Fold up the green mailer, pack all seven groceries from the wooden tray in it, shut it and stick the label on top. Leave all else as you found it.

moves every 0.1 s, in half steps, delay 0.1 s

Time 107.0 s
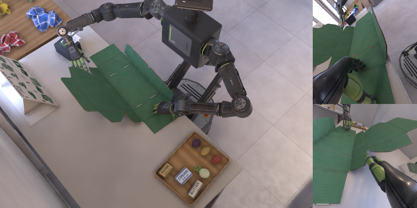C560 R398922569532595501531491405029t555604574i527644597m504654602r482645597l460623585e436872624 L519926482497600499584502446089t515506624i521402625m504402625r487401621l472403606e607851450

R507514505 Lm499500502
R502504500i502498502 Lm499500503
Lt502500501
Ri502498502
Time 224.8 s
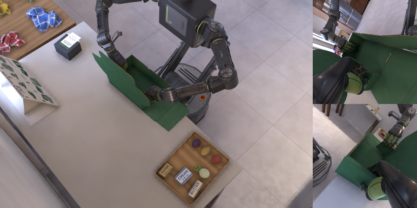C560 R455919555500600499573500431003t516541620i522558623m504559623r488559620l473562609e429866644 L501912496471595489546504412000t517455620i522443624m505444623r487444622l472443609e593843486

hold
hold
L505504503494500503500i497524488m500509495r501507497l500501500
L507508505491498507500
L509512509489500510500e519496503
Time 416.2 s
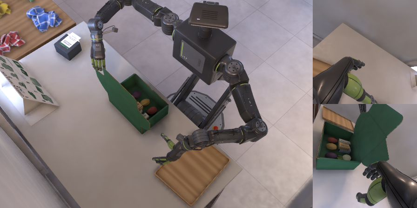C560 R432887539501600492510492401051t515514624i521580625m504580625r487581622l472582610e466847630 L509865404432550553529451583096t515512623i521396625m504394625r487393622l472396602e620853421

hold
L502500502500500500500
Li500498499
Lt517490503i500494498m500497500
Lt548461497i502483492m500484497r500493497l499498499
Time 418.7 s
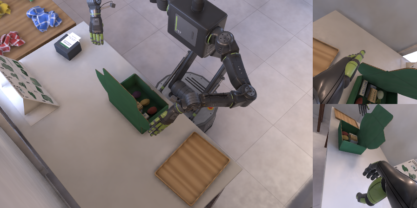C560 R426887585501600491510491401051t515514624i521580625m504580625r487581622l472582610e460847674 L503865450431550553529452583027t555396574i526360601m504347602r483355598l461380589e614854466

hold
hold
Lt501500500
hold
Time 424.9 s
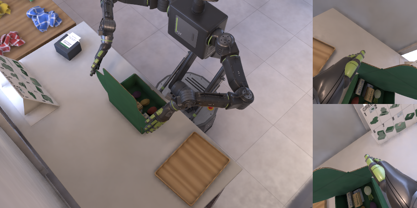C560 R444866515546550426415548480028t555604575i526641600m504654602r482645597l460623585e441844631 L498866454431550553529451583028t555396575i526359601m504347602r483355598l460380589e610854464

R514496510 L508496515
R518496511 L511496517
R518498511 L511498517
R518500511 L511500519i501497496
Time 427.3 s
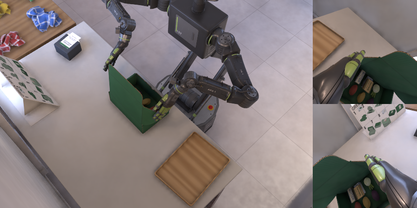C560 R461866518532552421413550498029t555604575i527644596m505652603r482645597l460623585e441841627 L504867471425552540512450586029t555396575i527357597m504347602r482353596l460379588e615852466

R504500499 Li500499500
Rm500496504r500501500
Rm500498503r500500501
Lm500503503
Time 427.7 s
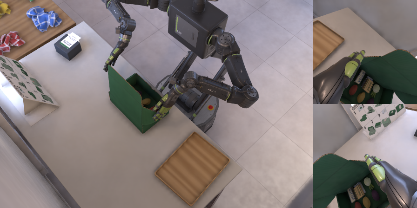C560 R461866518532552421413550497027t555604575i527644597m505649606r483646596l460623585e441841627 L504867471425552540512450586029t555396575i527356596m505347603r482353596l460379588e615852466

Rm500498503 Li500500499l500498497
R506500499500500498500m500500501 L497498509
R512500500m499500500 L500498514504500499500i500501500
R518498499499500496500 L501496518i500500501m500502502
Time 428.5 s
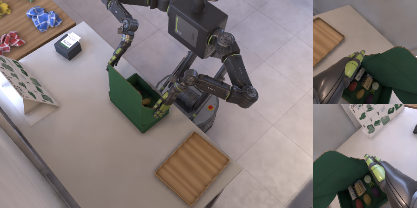C560 R465866518531551420414551499029t555604575i527644597m504652603r483645597l460623585e440840624 L504866475424551541510448585029t555396575i527356596m505348603r482353596l461380588e615852465

R521494495499500494500m500500501r500499500 L495490521506498501500i500500499m501501501
R519492493499502494500i500500499r500500501 L495490521504498501500
R517492493497502494500m500499501r500500501 L493490519504498501500i499500500
R517490493497502494500i500499500m500497503 L493490517506498501500
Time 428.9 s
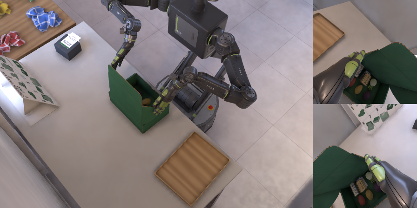C560 R469865516532549419417555501030t555604575i527644597m504654601r483645597l460623585e440840621 L503865479423549542509445583029t555396575i527357596m504348603r482353596l461380588e613852465

R517490493497502492500i500500501 L495488517506498501500i500500501
R513490494499502494500i500500501m500499501 L496490515506498501500
R510492496499502496500e501490492 L498492512
R506492499m501500500 Li500501501m500501501
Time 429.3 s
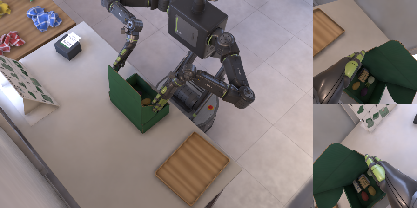C560 R472863515533547418419559501030t555604575i527644596m504653603r482645597l460623585e441839618 L502863482422547542508441580029t555396575i527355596m505348603r482353596l461380588e611852464

Li500502502
R502498502i500500499 Li500502501
Li501500500m500501502
Ri500499500 Li501500500
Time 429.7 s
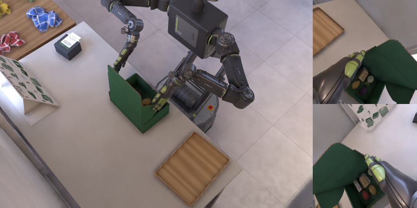C560 R473863514533546418420560502030t555604575i527644596m505653602r482645598l460623585e441838618 L502863482422546543508440580029t555396575i527357597m505347602r482353596l461380588e610852464

R502498500500500498500m500499501 L499496504502500500500m500501501
R502496498498500498500 L495496507i500501500m500501501
R503494495497500496500i500501500 L493496509504500501500i499500500
R505492495497500496500i500501499r500501499 L493494509505498503500
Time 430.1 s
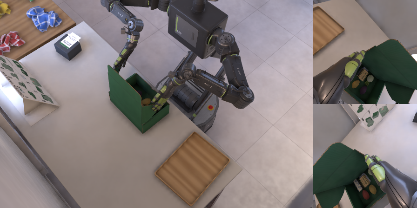C560 R473863514533546417420560502030t555604575i527644596m505654601r482645597l460623585e441838617 L501862483422546543508440579030t555396575i527356596m505347602r482353596l461379588e609852464

R507492495497500494500i500500501 L493492509505498503500i499501502
R507492493497500494500i500498503m500498502r500499500 L491492509504500501500i499501502
R507492495495500495500i500498503m500497503r500499500 L491492509507500503500m500502503
R507492495493498495500r500499500 L494492511507500505500i500502502
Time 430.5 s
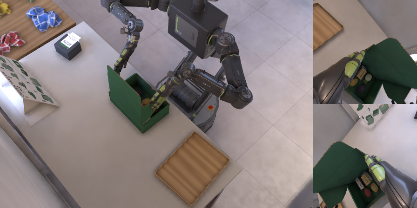C560 R474861512534543417422563501031t555604575i527645595m504654600r482646597l460623585e441838616 L499861484421544543508437578030t555396575i527355596m504346601r482353596l461379588e608852464

R506492497495498495500i500498503m500498503 L497494509507500505500i500504504m500502502
R504494499497500496500m500498503 L499496506
R504496499498500498500 L501496504i500502501m500501500
Ri500496504m500498502 Li500501501m500501501
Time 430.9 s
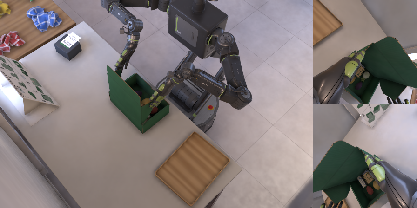C560 R475860511535540415425566499030t555604575i526644596m504653602r482645597l460623585e441839616 L498860485420540545509434575029t555396575i527357597m504347603r482353596l461379588e607852464

R502498502i501495505
Ri501496503 Li500502502m500501501
Ri501499500m500500499 Li500502502
Rm500501498 Lm500500501
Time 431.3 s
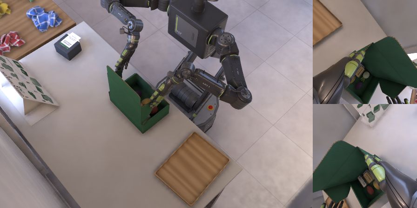C560 R475860511536539415425566499028t555604575i527642598m504652604r482645597l460623585e441839616 L498860485420540545509434575029t555396575i527356596m504347602r482353596l461379588e607852464

R503500504i501499501m500502498 L503500504502502502500i500501502
R505502507498498498500 L507500505
R506504511497496496500i500498502 L511502506504504501500i500502503
R506504513497496494500 L511504508505504503500m500501500
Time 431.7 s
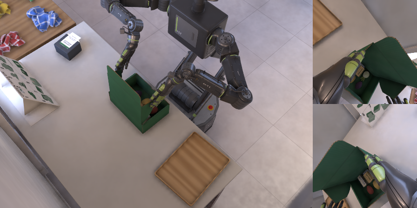C560 R475860512536539415425566498030t555604575i528643596m504654601r482645597l460623585e441840617 L499860486420539546510434574030t555396575i527356597m504347602r482353596l461379588e608853464

R508504513497494494500i499498503 L511506508505504503500i499502502m500500499
R508506513497494494500 L513506508506506501500i499501501m500501500
R508506513497496494500 L513506508506506501500m500499498
R508508515497496494500i499499502 L511506506507504503500m500498497
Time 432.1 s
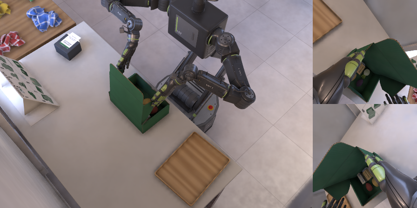C560 R477862514540536416427569495030t555604575i528643597m504654602r482645597l460623585e440842620 L502862487421536549513431571028t555396575i527357598m505348605r482353596l461379588e612853465

R508508515497494494500 L511508506507504503500i500500499
R508508513 L513510508504504501500i500499499m499498496
R508508513497496496500i498499501 L513508508504504501500m499498496
R506508515495496495500 L511508506505504503500m498498495
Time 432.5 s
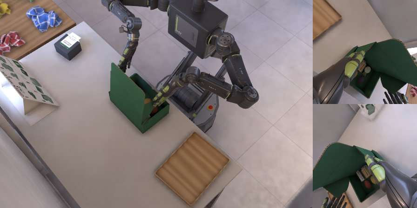C560 R478863517544533416430571492030t555604575i527644597m504654602r482645597l460623585e440844624 L504864488422533553516429569028t555396575i526357597m505348604r482353596l461379588e617854466

R504506512 L509504507505504503500m498497494l499498497
R503504508497498496500i499500500 L507502507m499497494
R505502505500498498500i500499500 L505502503m500499497
Li500501500m501502503l500498497
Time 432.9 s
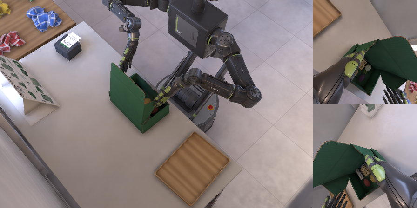C560 R479865519546530417432572489030t555604575i526644596m504654601r482645597l460623585e440846628 L506865489423530555519428566031t555396575i527355596m504345599r482353596l460379588e620855467

Ri500498501
Ri500498502 L501498504i500501501m500502504
Ri500499501 Lm500501502
R497496505500496500500i500500501 L504496497500504500500i499500501m500499500
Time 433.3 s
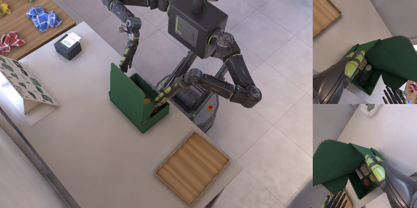C560 R479865519546531417432572489030t555604575i527644595m504654602r482645597l460623585e440846628 L507865489423530555519428566030t555396575i527356595m504347601r482353596l461379588e620855467

R491496507500490502500 L509496491500508500500i499502503m500500501
R484494513500486502500i499499502 L511496482498514500500
R476492516500484502500i499497504 L513494478496516501500m500501501
R474490514498482502500 L512492476496518501500
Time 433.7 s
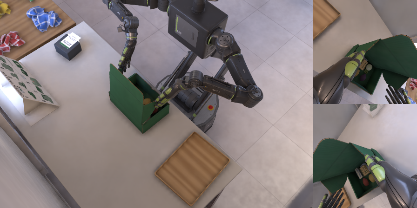C560 R478865521551532420432572485030t555604575i527645595m504654602r482645597l460623585e441846631 L508865487426531560523428566030t555396575i527356596m504346602r482353596l461379588e622855468

R476490512499480504500i500497503 L510490476496518501500
R477490510501480504500 L505490477496518501500
R479490507501482504500 L501490480496520501500
R478488503501482504500 L499488480496520501500
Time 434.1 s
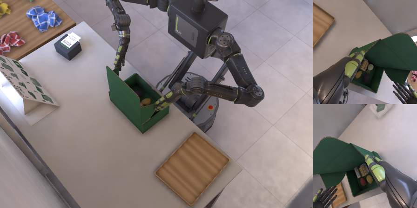C560 R472863523561533428433570476029t555604575i526642598m504654602r482645597l460623585e442846637 L510864482434533568531430564029t555396575i527357597m504347602r482353596l461379588e623855468

R478488503499480504500 L499486478496518501500
R480488501499480504500i501500500 L497486478496518499500i500501500
R479490497501482506500 L493488481496518499500e470494490
R481490493501482506500e497494482 L490488485494520501500e483494493
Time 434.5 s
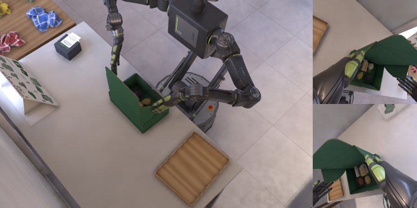C560 R468861524569535437435568466029t555604575i526642598m504654602r482645597l460623585e442846637 L510861477445535576540432561029t555396575i526357597m504347602r482353596l461379588e618855467

R482488491501482504500i501500500 L490486485494518501500i500501501e464498491
R484484486501482504500 L486484486496518499500i501502502e456502491
R485484482501482504500i501501500 L482486489496516499500
R490490485500488502500 L483490493498512498500
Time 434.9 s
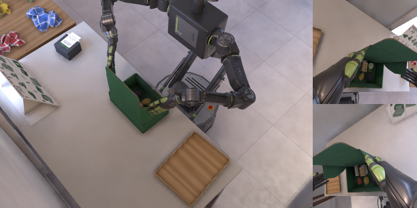C560 R464859522576538447438566458029t555604575i527643598m504654602r482645597l460623585e441845632 L508859473456538581548434557029t555396575i526357597m504347602r482353596l461379588e611854465

R495490491500492502500i501500500 L487488496500508500500i501501502
R499494496i501500500
Ri501499501
Li501500500
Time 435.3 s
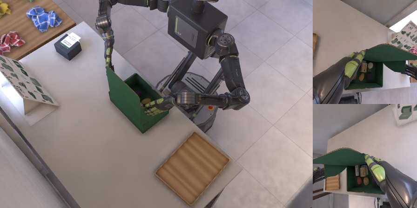C560 R462858520579539453440566455030t555604575i527643597m504654602r482645597l460623585e441845628 L505858472461539584551434555029t555396575i526358598m504347602r482353596l461379588e605854464

Ri501500499 Li501499499
Ri501500500 L500498502500502500500
Ri501500499
Ri501501498
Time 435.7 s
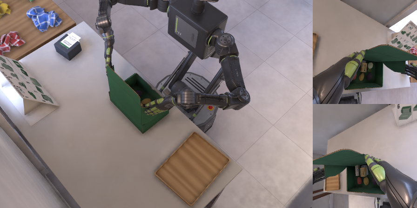C560 R462857520579539453440566455029t555604575i526643598m504654602r482645597l460623585e441845628 L505858472462539584551434555030t555396575i527356596m504347602r482353596l461379588e605854464

R502498500 L498498502500498502500
R503498493498504500500i502501497 L494498503500496502500
R506498487498510500500i502501497 L491498505500490500500
R510498484500516498500i502502496 L485498508500484500500
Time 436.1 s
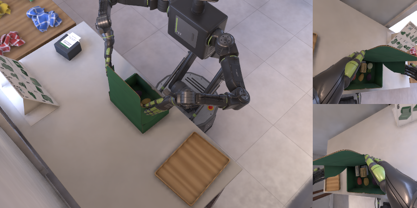C560 R462857519578539451439566455029t555604575i526643598m504654602r482645597l460623585e440845628 L505857472460539583551434555030t555396575i527356596m504347602r482353596l461379588e605854464

R512498486500520498500i502502495 L483496511500482500500i500501501
R514498486500520500500i501503494 L486498514500480500500
R514498486500520500500i501503494 L488498516500480500500
R512498486500520500500i501504493 L488498514500480500500l499498497
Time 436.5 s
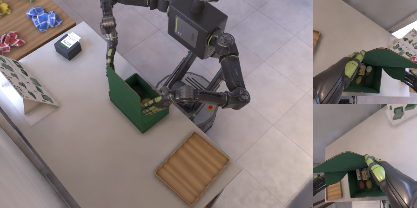C560 R463857515570539441434566464030t555604575i527644597m504654602r482645597l460623585e440843626 L501857473450539577543434561029t555396575i527356597m504347602r482353596l461379587e606853464

R510498486498520500500i501503493r500499502 L486498514500478502500l499498496
R510498484498520500500i500503494l500500501 L486498514500478502500l499498496
R510498484500520500500i499500500m501499501 L486498512500480500500l500498495
R510498486500520498500i499497504r501500501 L486498512500480500500
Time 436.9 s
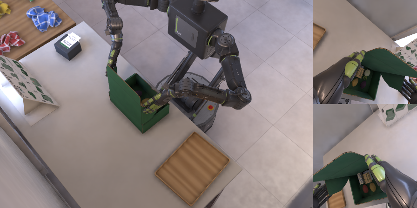C560 R465857511560539431429565475032t555604575i528647591m504654601r482645597l460623585e441841624 L498857476438539568533434568030t555396575i527356596m504346602r482353596l460378587e607852464

R510498486498520498500i499496507l500500499 L486498512500480500500i500501501l500499496
R510498486498520500500m501498502l500501498 L486496514500480502500l500498496
R508498489500518500500r500499501l500500499 L486496514500482502500m501501501l500500499
R509498491500514500500i500498502 L488498512500488500500r500501501l500501501
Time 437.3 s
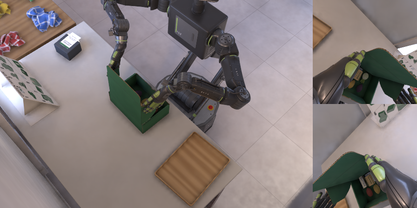C560 R466857508549539422426566487031t555604575i527645595m504654601r483646597l460622586e441839620 L494857477428539557521434572030t555396575i527356596m504346601r482353595l460376581e605851464

R507498495498508498500i499496504m500498503 L491498509502494500500l500502504
R506498499498502498500i499497503l500502497 Li500502503l500501504
Ri499498502 L499498506500500502500m501502503
Ri499498502 Li500503503r500501501l500499500
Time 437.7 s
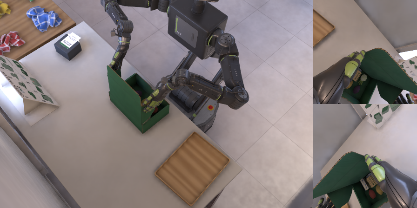C560 R467857506542539418425566492030t555604575i527644596m505654602r483644599l460621588e441838617 L492857478424539552516434573031t555396575i527355595m504346601r482354596l460376583e603851463

Rm500499501r500501498 Li500503503r500502502l500501501
Ri500497503 Li500503503m501501501
R506498499r499501497
R508498497500500498500r499501497 L497498509i500503504
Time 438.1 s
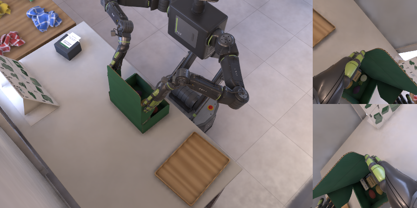C560 R467857506542539418425565492030t555604575i527644595m505654602r483644599l461621587e441838617 L492857478423539551515434574030t555396575i526356596m504346601r482355597l460377585e603851463

R512498498i500497504m500498502r499501496 L498498512502500500500m501502502
R515498504r499502495 L504500516
R517500507497498496500r499504493 L509500519502504502500i501504504m501503503
R518500511497496494500i500495506r500501499e500500510 L511500517505506503500i501503504m500503503r501501502
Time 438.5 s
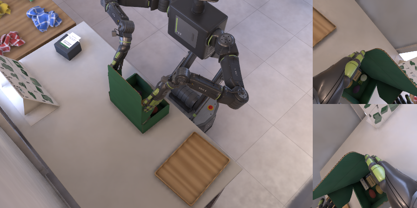C560 R468858506541540418425566494031t555604575i527645594m505655601r482645597l461621587e441838616 L493858479423540550514434574031t555396575i526355595m505346601r482355597l460377585e603851463

R516500512m499496504r501499502 L513502516i501504504
R516502512497494496500i499494507 L513502516504504501500i500505505
R518502509497494496500i499494507m499496504r501499503 L510502515506504501500i500503504m499504504r500503503
R518502509i499493507m499496505 L510500515i500505505r500504504
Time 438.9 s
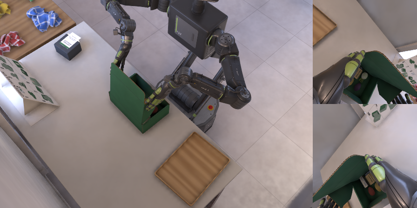C560 R470858509543538418426567493031t555604575i527645595m505654600r482645596l461621587e441837619 L495858481423538551515433573030t555396575i527356595m506346601r483355598l460377585e606851464

R518504509497496494500i499493508 L512502514
R515502508m499495505r499500500 L510502513504504501500i500504504m499503504r500500499
Ri499493507m499496504r500499500 Li499505505
R508500501i499493507 L501498508r500498497
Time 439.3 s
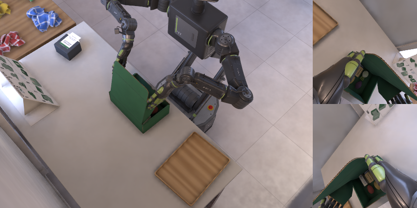C560 R472858511543537418427568492030t555604575i527644596m505653602r483645597l461622587e441838620 L498859482423537552516432571029t555396575i527356596m505347602r483358600l460377585e609852464

Rm499496505 Li499505506m498503503
Rr500499500 Li499506506
Ri499493507m500497504r500499500
Rm500498502r499503496 L499498508502504502500i499505506r500499500
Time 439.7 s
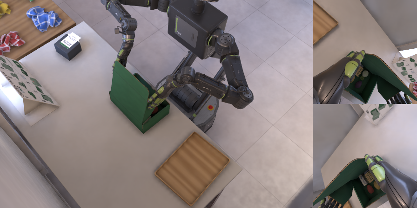C560 R472858511543537418427568492029t555604575i527643597m504652603r483642602l461622587e441838620 L498859483423537552516432571029t555396575i527356596m504347602r483356598l460377585e609852464

Rr499505494 Li500506507
Ri500493507r499506493
R510500500m500499501r500504495 L499500508i500506507
R513500504497494496500m500500501r500499500 L504502510
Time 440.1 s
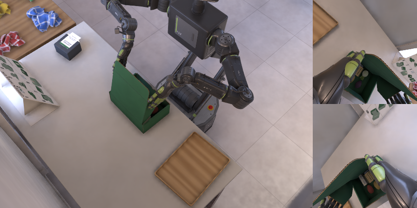C560 R472858511543537418427568492028t555604575i526643597m504652604r482643600l461622587e441838620 L498858483423537553516432571029t555396575i526356596m504347602r483355597l460377585e609852464

R516502510i499493508m500500501r500499500 L508502515504506501500m500502503
R518504513497494494500m500499500r500499500 L515504518507506503500i500505506m500502503
R521504517497492492500m500500499r500505494 L519504519507506503500i500505505
R523504519495492493500i498493507m500500499 L519506519507506503500m500502502e529500506
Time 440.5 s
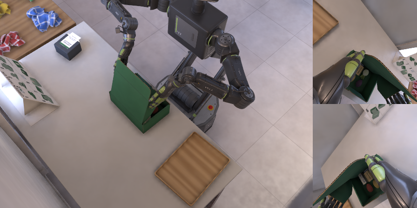C560 R474859513545536418428569491029t555604575i527643597m504652604r483640603l461622587e441839622 L500859484424536554517431570030t555396575i527356596m504347602r483355597l460377585e612852465

R521506517495492493500 L519506519507508503500i499506506m500501501
R519508517497492492500i498494506 L519510517509508503500
R519510519497492492500m500502497r500499500 L517512518509508503500m500502502
R517512518495492493500i499495505 L515512518509508505500i498506507
